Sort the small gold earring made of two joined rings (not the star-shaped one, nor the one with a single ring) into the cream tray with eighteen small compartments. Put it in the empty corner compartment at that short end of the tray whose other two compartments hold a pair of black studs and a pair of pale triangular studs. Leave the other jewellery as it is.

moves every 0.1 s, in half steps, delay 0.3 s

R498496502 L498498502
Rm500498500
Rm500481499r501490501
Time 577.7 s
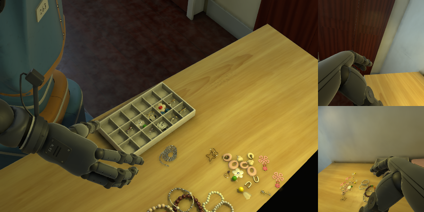C551 R485662360558563552566501425096t517487622i529606624m506607625r482607621e371671356 L530648498549563440422502438096t517513622i529394624m506393625r482393621e491657578

R498498500m500456486r504458495
Ri500499500m500445464r505437468
Rm500458457r504448448
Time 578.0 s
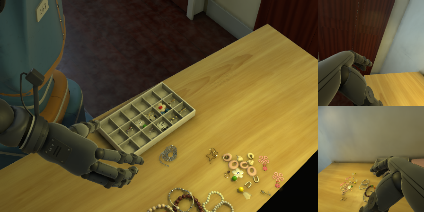C551 R485662360558563552566501425096t517487622i529606624m506605625r482607621e372671356 L530648498549563440422502438096t517513622i529394624m506393625r482393621e491657578

Rr501476454
Rm500495486r500496476
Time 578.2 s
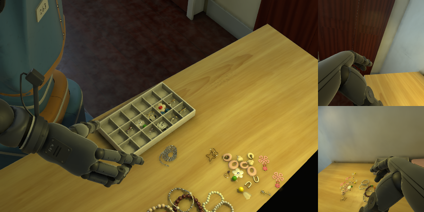C551 R485663360558563552566501425080t517487622i529606624m506563610r486564614e371671356 L530648498549563440422502438096t517513622i529394624m506393625r482393621e491657578

Rm500498493r500500492
Ri500499501m500500495
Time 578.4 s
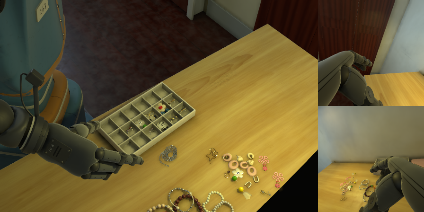C551 R485663360558563552566501425071t517487622i529605624m506545583r487540575e371671356 L530648498549563440422502438096t517513622i529394624m506393625r482393621e491657578

R506506499495500497500t500506502i499489502
R521522494487498495500t500511502i498483500
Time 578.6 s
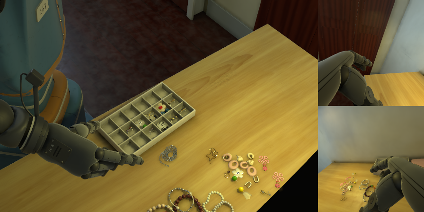C551 R485663360558563552566501425071t517487622i529605624m506544579r487540569e371671356 L530648498549563440422502438096t517513622i529394624m506393625r482393621e491657578

R539542492480494494500t500512502i499486499
R556562496474490493500t500511499i499490492
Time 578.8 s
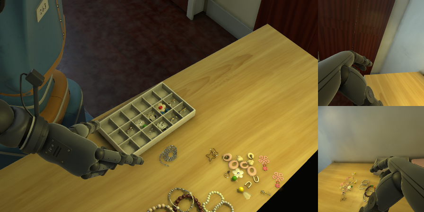C551 R486663360559563551566499425068t517488622i529602625m506544575r487540567e372671357 L530648498549563440422502438096t517513622i529394624m506393625r482393621e491657578

R565574509470486494500t500509494i499490486
R566576525471482496500t500510490i499490486
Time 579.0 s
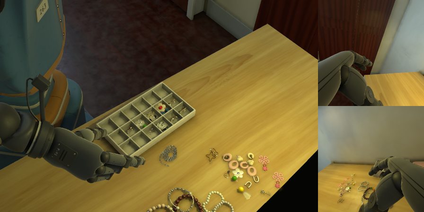C551 R489666359559565548567494426056t517495624i528591625m506544575r487540567e372672356 L530648498549563440422502438096t517513622i529394624m506393625r482393621e491657578

R565570539475478499500t500512485i499490491
R564564552478478503500t500511488i499490497
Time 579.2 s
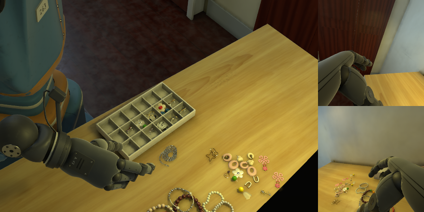C551 R497677359558569543571483432043t517503623i527582617m506544575r487540567e377672354 L530648498549563440422502438096t517513622i529394624m506393625r482393621e491657578

R564558560479476506500t500510493i499490500
R563552567479474508500t500510498i499495500e588506482
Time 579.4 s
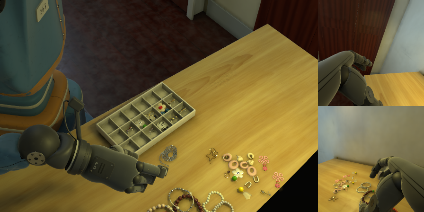C551 R505685363555573541576476440033t517511614i527576609m506544575r487540567e383673351 L530648498549563440422502438096t517513622i529394624m506393625r482393621e491657578

R561546567477472509500i500500499e592510491
R557538568478472511500t501505499i500495498m500500499r500500498e596514498
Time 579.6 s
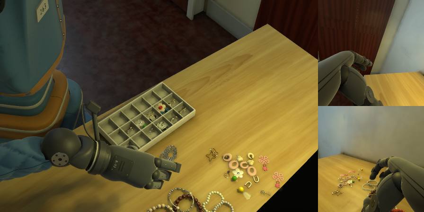C551 R512692370549577540582474449023t517517608i526569609m506544575r487540567e391673349 L530648498549563440422502438096t517513622i529394624m506393625r482393621e491657578

R552530563479474515500t500498500i500498500m500499500r500500499e593514505
R546524556477476517500t500501500m500500501r500500501
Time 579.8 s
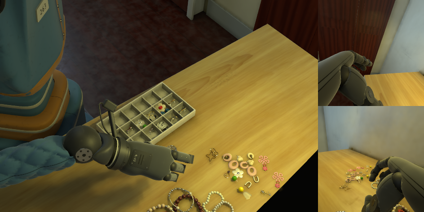C551 R519698377542582538588473461016t517523608i526568609m506544575r487540567e401674348 L530648498549563440422502438096t517513622i529394624m506393625r482393621e491657578

R542514542475476515500t500502500m500500501r500500501
R535510530475478517500t500502500i500499500
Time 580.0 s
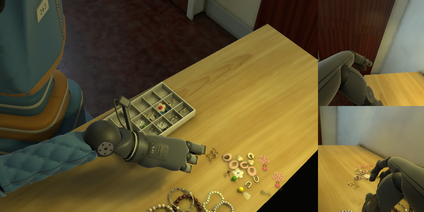C551 R524703383534587535593475472013t518524607i526565608m506544574r487540566e411675348 L530648498549563440422502438096t517513622i529394624m506393625r482393621e491657578

R529502512473484520500t500507498i499492497m500500497r500500498
R523496501472488520500t500501500i500500501m500500499r500501500
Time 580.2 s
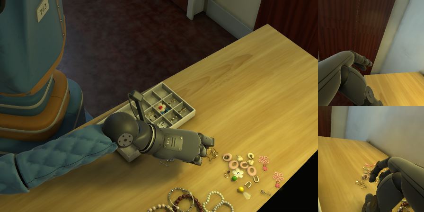C551 R529705388525592529596479483013t518525608i526566609m506544575r487540567e420676350 L530648498549563440422502438096t517513622i529394624m506393625r482393621e491657578

R516490490473490520500i500502501r500500501
R512486481477494517500m500500501r500500501
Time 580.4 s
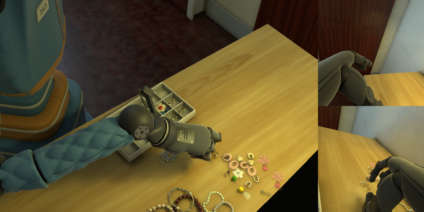C551 R531706389519595523598484489012t518526607i526565608m506544575r487540567e424676350 L530648498549563440422502438096t517513622i529394624m506393625r482393621e491657578

R508484480482498514500
R503486483488500509500
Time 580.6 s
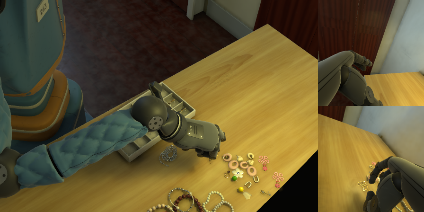C551 R533706389510599513599490495008t518528607i525562608m506544574r487540566e432674352 L530648498549563440422502438096t517513622i529394624m506393625r482393621e491657578

R500490490491500506500
R499494494
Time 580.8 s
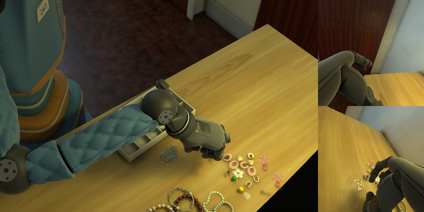C551 R535704385503600504600498497011t518527607i526565609m506544574r487540567e439671353 L530648498549563440422502438096t517513622i529394624m506393625r482393621e491657578

hold
hold
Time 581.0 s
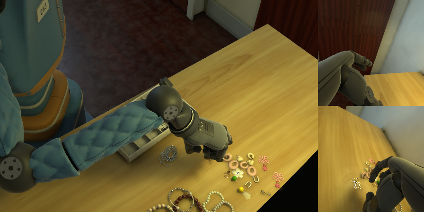C551 R535703384500600500600500497011t518527607i526565609m506544574r487540567e440670353 L530648498549563440422502438096t517513622i529394624m506393625r482393621e491657578

hold
hold
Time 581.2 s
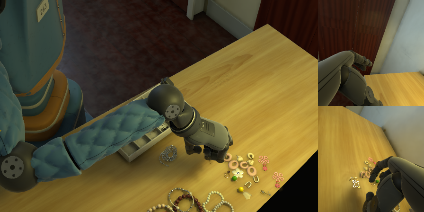C551 R535703384500600500600500497011t518527607i526565609m506544574r487540567e440670353 L530648498549563440422502438096t517513622i529394624m506393625r482393621e491657578

hold
R496496503
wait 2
R501498504
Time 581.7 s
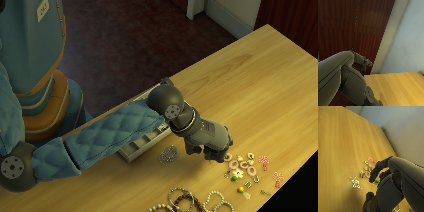C551 R535703384500600500600500497011t518527607i526565609m506544574r487540567e440670353 L530648498549563440422502438096t517513622i529394624m506393625r482393621e491657578

R515508521
R527518539
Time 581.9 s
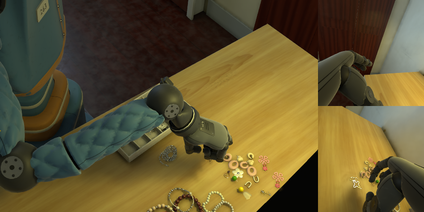C551 R535703384500600500600500497011t518527607i526565609m506544574r487540567e440670353 L530648498549563440422502438096t517513622i529394624m506393625r482393621e491657578

R529528543500502500500 L498498500
R523534534
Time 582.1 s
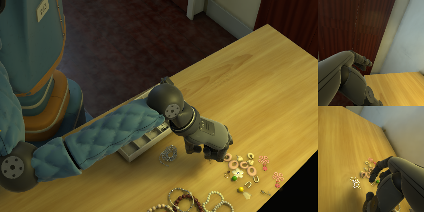C551 R535704384500600500600500497011t518527607i526565609m506544574r487540567e440670353 L530648498549563440422502438096t517513622i529394624m506393625r482393621e491657578

R514534519500502498500e512524526
R504532507
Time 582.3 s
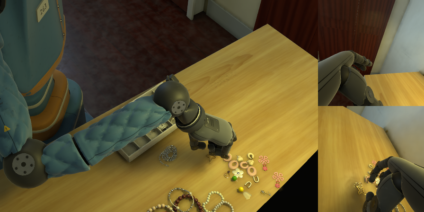C551 R540708390499600500600501497011t518527607i526565609m506544575r487540567e446673358 L530648498549563440422502438096t517513622i529394624m506393625r482393621e491657578

R498524502
R498516500
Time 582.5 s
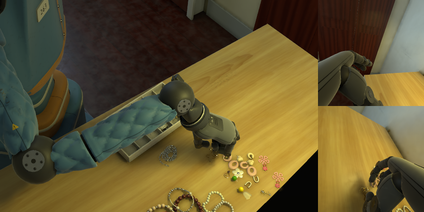C551 R542712393500600500600500496011t518527607i526565609m506544575r487540567e447676361 L530648498549563440422502438096t517513622i529394624m506393625r482393621e491657578

R498512500
R498508500
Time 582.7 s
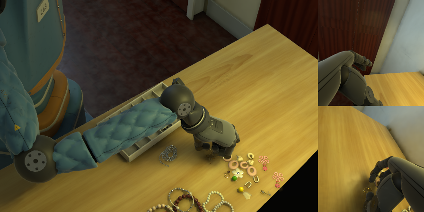C551 R542715393500600500600500496011t518527607i526565609m506544575r487540567e446677361 L530648498549563440422502438096t517513622i529394624m506393625r482393621e491657578

R498502500
hold
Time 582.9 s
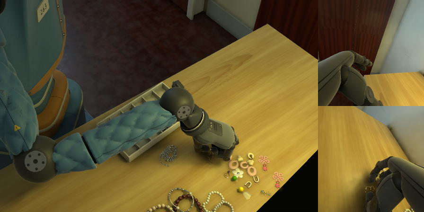C551 R542717393500600500600500496011t518527607i526565609m506544575r487540567e446678361 L530648498549563440422502438096t517513622i529394624m506393625r482393621e491657578

hold
Rt500505500i500495500
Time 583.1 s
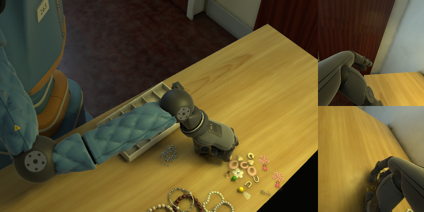C551 R542717393500600500600500496011t518527607i526565609m506544575r487540567e446678362 L530648498549563440422502438096t517513622i529394624m506393625r482393621e491657578

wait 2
Ri500495500
Ri500495500
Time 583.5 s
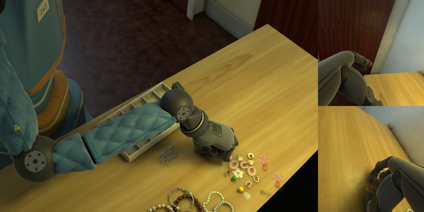C551 R542717393500600500600500496008t518529607i525563609m506544575r487540567e446678362 L530648498549563440422502438096t517513622i529394624m506393625r482393621e491657578

Rt500501500
Rt500503500i500495500
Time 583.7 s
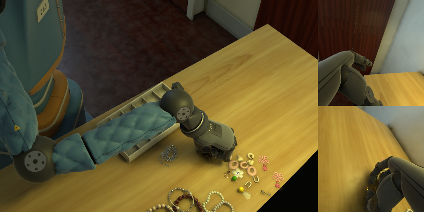C551 R542717393500600500600500496004t518531607i525560609m506544575r487540567e446678362 L530648498549563440422502438096t517513622i529394624m506393625r482393621e491657578

Rt500504500i500495500
Rt500499500i500500501
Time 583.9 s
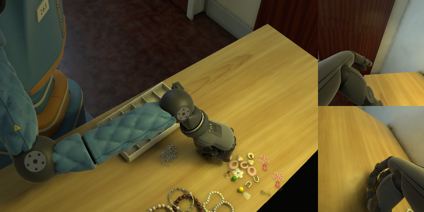C551 R542717393500600500600500496001t518532607i525556609m506544575r487540567e446678362 L530648498549563440422502438096t517513622i529394624m506393625r482393621e491657578

Rt500502499i500499499r500500499
Rt500503499i500497498m500500497r500500497
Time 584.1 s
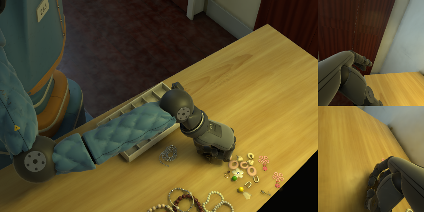C551 R542717393500600500600500496000t518533607i525554609m506544575r487540567e446678362 L530648498549563440422502438096t517513622i529394624m506393625r482393621e491657578

Rt500504499i500496498
Rm500500497r500500497
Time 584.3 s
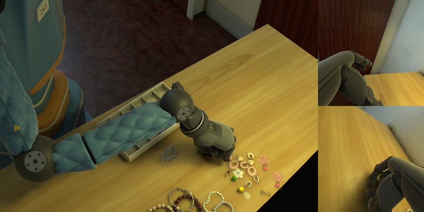C551 R542717393500600500600500496000t518533607i525554609m506544575r487540567e446678362 L530648498549563440422502438096t517513622i529394624m506393625r482393621e491657578

Rt501504499m500500497r500500497
Rm500500497r500500497
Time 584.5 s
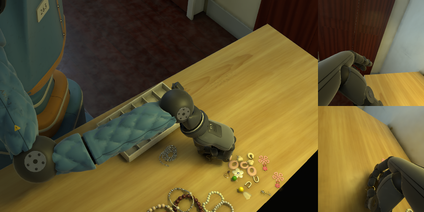C551 R542717393500600500600500496000t517534607i525554609m506544573r487540565e446678362 L530648498549563440422502438096t517513622i529394624m506393625r482393621e491657578

Rm500500497r500500497
hold
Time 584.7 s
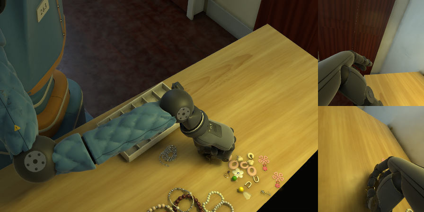C551 R542717393500600500600500496000t517534607i525553609m506544571r487540563e446678362 L530648498549563440422502438096t517513622i529394624m506393625r482393621e491657578

R498496500m500500497r500501498
R498488500
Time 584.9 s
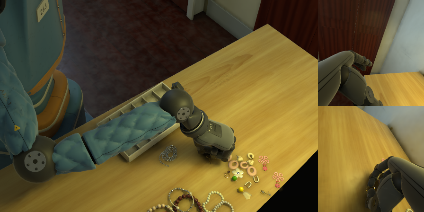C551 R542717393500600500600500496000t517534607i525553609m506544569r487540561e446678362 L530648498549563440422502438096t517513622i529394624m506393625r482393621e491657578

R498482500
R498476500i500496498m500501499r500501499
R498474500
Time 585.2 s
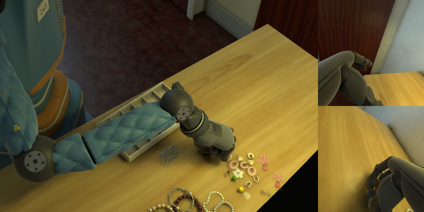C551 R542717393500600500600500496000t517535607i525554609m506544567r487541560e446677361 L530648498549563440422502438096t517513622i529394624m506393625r482393621e491657578

R498472502
R498474502
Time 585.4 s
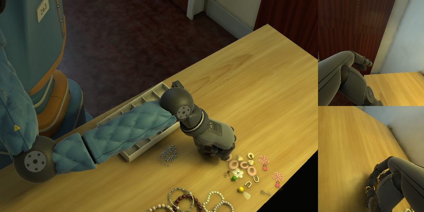C551 R542715393500600500600500496000t517535607i525554609m506544566r487541559e446677361 L530648498549563440422502438096t517513622i529394624m506393625r482393621e491657578

R500476500
R498482500
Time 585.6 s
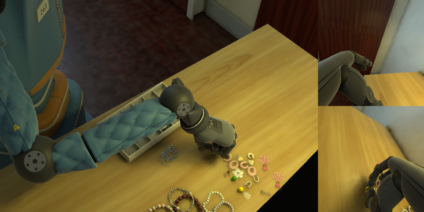C551 R542712393500600500600500496000t517534608i525553609m506545565r487542558e447676360 L530648498549563440422502438096t517513622i529394624m506393625r482393621e491657578

R498490500
hold
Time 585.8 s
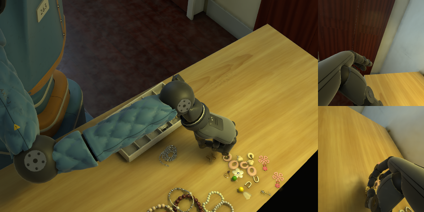C551 R542710393500600500600500496000t517534608i524553609m506545565r487542558e447675360 L530648498549563440422502438096t517513622i529394624m506393625r482393621e491657578

hold
hold
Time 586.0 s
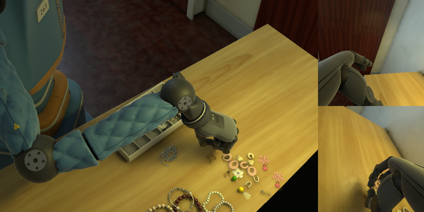C551 R542708393500600500600500496000t517534608i524553609m506545565r487542558e448674360 L530648498549563440422502438096t517513622i529394624m506393625r482393621e491657578

R487484517
R475472536
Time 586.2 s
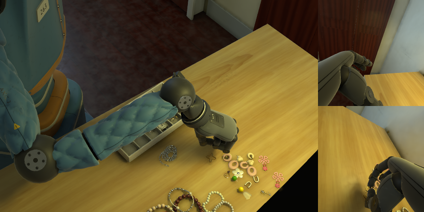C551 R542708393500600500600500496000t517534608i524553609m506545565r487542558e448674360 L530648498549563440422502438096t517513622i529394624m506393625r482393621e491657578

R459468558500500500500e502510510
R446470575e503516516
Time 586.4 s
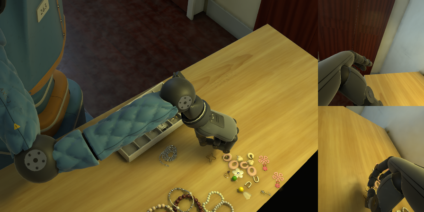C551 R541708393500600500600500496000t517534608i524553609m506545565r487542558e448674360 L530648498549563440422502438096t517513622i529394624m506393625r482393621e491657578

R440478586e506518521
R441486588e510520527
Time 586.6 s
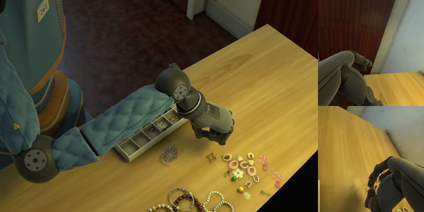C551 R538705398500600500600500496000t517534608i524553609m506545565r487542558e447674360 L530648498549563440422502438096t517513622i529394624m506393625r482393621e491657578

R439494588500500502500e511524532
R440500586e513524534
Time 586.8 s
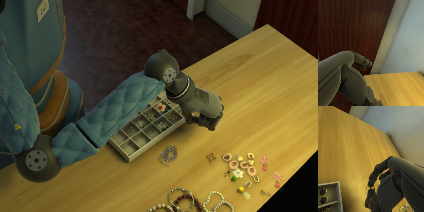C551 R530702409501600500600499496000t517535608i524553609m506545565r487542558e447677362 L530648498549563440422502438096t517513622i529394624m506393625r482393621e491657578

R445504579e517510525
R453512567e521496512
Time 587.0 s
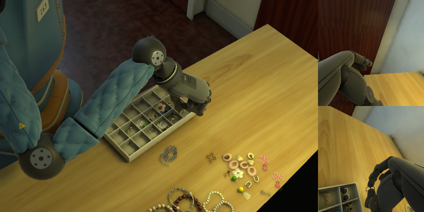C551 R524701419500600500600500496000t517535608i524553609m506545565r487542558e448680366 L530648498549563440422502438096t517513622i529394624m506393625r482393621e491657578

R462516553e520490506
R471522539e515492503
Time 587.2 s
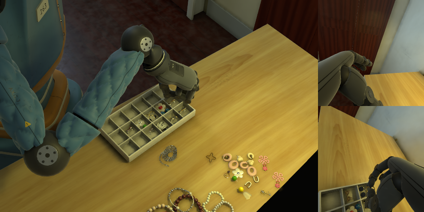C551 R519701426500600500600500496000t517535608i524553609m506545565r487542558e449681367 L530648498549563440422502438096t517513622i529394624m506393625r482393621e491657578

R481522524e508492500
R489522515e502498500
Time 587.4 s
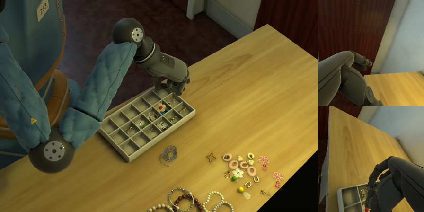C551 R514703432500600500600500496000t517535608i524553609m506545565r487542558e451681369 L530648498549563440422502438096t517513622i529394624m506393625r482393621e491657578

R495520505
R496518503
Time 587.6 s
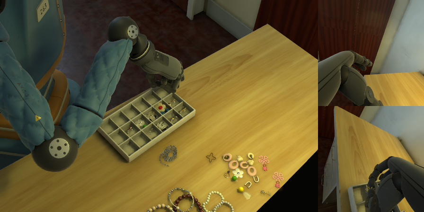C551 R511707437500600500600500496000t517535608i524553609m506545565r487542558e453680369 L530648498549563440422502438096t517513622i529394624m506393625r482393621e491657578

hold
hold
